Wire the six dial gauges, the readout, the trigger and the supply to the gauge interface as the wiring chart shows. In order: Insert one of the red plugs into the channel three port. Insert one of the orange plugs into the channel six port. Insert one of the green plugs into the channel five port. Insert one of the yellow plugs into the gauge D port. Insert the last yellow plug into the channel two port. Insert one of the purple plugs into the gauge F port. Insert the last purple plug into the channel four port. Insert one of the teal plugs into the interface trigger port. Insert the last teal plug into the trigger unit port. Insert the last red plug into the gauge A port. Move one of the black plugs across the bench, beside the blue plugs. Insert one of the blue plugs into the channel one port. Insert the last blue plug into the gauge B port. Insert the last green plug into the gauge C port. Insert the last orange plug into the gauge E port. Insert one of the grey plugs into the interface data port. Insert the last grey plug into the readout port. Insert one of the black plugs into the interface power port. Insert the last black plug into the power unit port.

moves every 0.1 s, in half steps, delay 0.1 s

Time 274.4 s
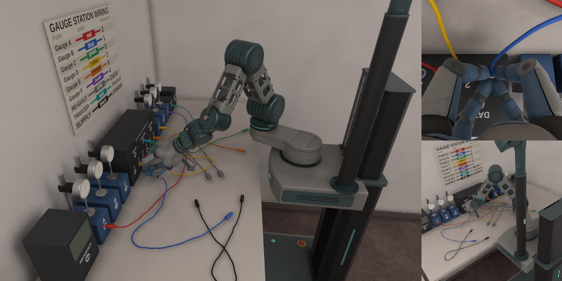C531 R441659465424565509446446435007t500483655i517500655m500509652r490500652e526560478

R490504502t500509495i483500491m500492495r508500495
Rt500505498i490500495m500498499r502500499
Rt500504499i492500497m500500501r500500501
hold
Ri491500496
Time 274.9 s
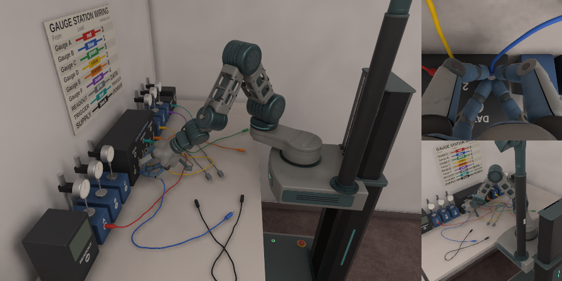C531 R439660466424565508447446434010t500482656i518500656m500511653r488500653e524561479

R497500500
R496500502500500503500
R494500501
R494500501
R493500502
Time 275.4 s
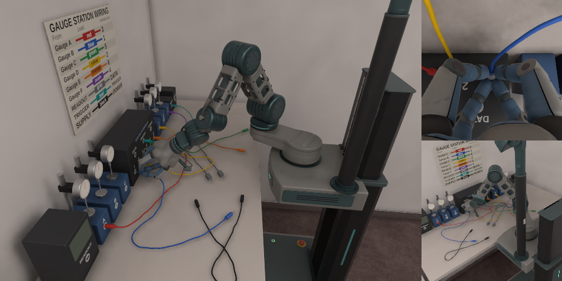C531 R438660466424564508448446434010t500482656i518500656m500511653r488500653e523561479

R492500501500498500500
R490500500
R490500502
R490500502t500506497i489500495m500497498r504500498
R487500503t500508496i487500493m500494496r506500496
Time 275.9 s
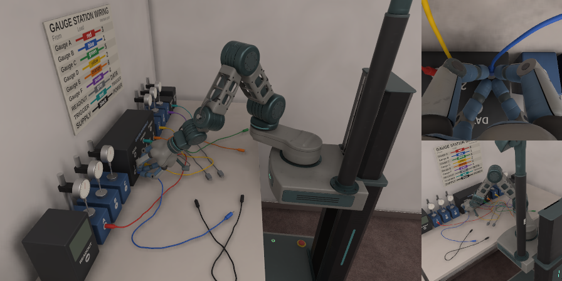C531 R436660466424564507448446434010t500482656i518500656m500511653r488500653e523562480

Rt500509496i484500492m500492495r508500495
Rt500511495i482500490m500490494r510500494
Rt500512494i480500489m500488493r512500493
Rt500514492i477500486m500485491r515500491
R496500502500500503500
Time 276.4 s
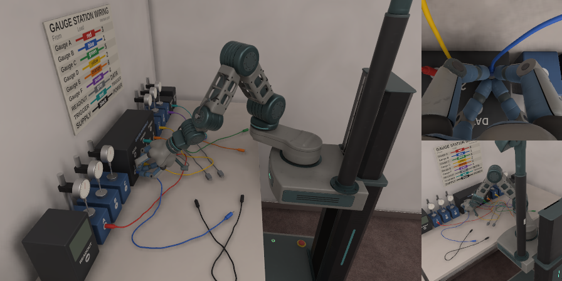C531 R435660466424564507448446434007t500483655i517500656m500509652r490500652e522562480

R496502502501502508500t500514493e499512492
R496502502501502514500
R493500502501500511500
R489498501
R487498503500500503500
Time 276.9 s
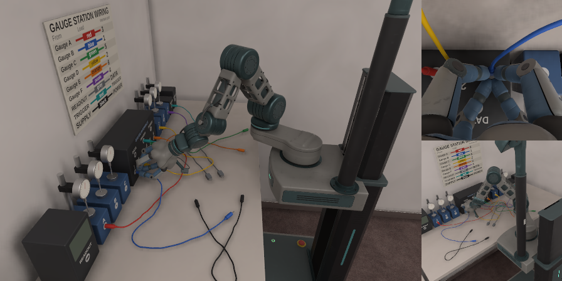C531 R435660466420559508451443434006t500484655i516500655m500509652r490500652e522564478

R485500503
R482500503
R481502505
R478502505
R478502505
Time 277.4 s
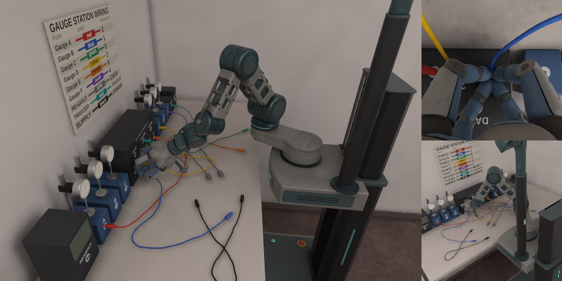C531 R434660466420560508451443433005t500485655i515500655m500509652r490500652e521564478

hold
hold
hold
hold
R493502502t500512494i480500489m500487492r514500492
R500500500t500507497i487500493m500493496r507500496
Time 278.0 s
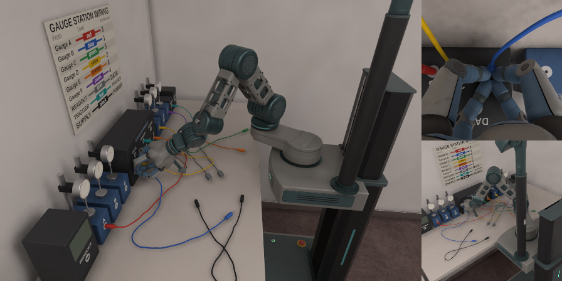C531 R433660466420559508451443434005t500485655i515500655m500509652r490500652e521564478

R502500501t500497501i500500499m500506502r494500502
R503500500t500490503i510500503m500515505r485500505
R504500501t500489503i512500503m500515505r485500505
R504500501t500489503i513500504m500514505r485500505
R510500500t500495501i509500502m500513504r487500504
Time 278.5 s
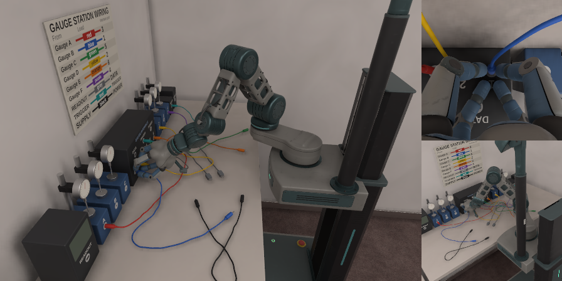C531 R434659466420559508452443434025t500474658i525500657m500519655r482500655e522564478

R518502497499502502500t500499500i502500500m500512504r487500504
R522504495t500502499i499500499m500510502r490500503
R521502497500502500500m500501500r499500500
R514502499i498500500m500497499r503500499
Rr504500499
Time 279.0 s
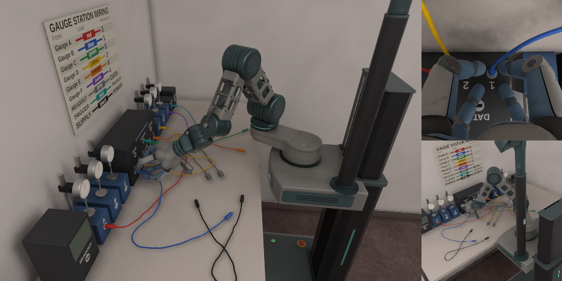C531 R439660466419558509451442435035t500474657i527500657m500529658r471500658e524563476

Rr503500499
Rm500498500
Rt500505500i494500500m500494500r506500500
Rt500511500i488500500m500488500r512500500
Rt500511500i488500500m500487500r512500500
Rt500502499i495500498m500495498r504500498
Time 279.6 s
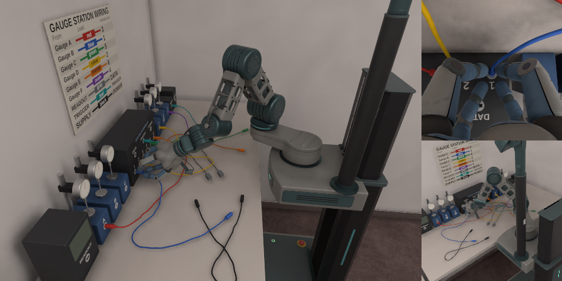C531 R439660466419558509451442434019t500482657i519500658m500520658r480500658e524564476

Rt500510495i483500491m500483491r516500492
Rt500518489i472500481m500473482r527500482
R499500502t500520489i471500480m500472481r529500481
R493500502t500512493i479500487m500480487r519500488
R487500503
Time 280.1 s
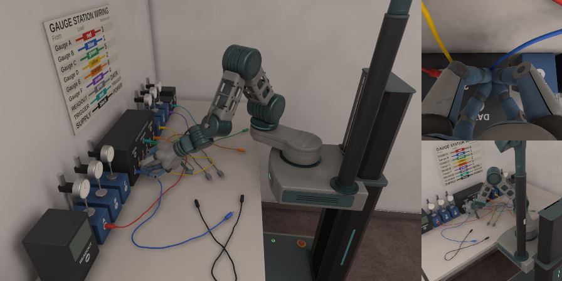C531 R439660466420559509451443434001t500489654i510500654m500509654r491500654e524564476

R482498503t500515492i476500484m500477485r522500486
R475498505t500517490i473500481m500474482r525500483
R474498507t500519488i470500477m500471478r528500479
R474498507
hold
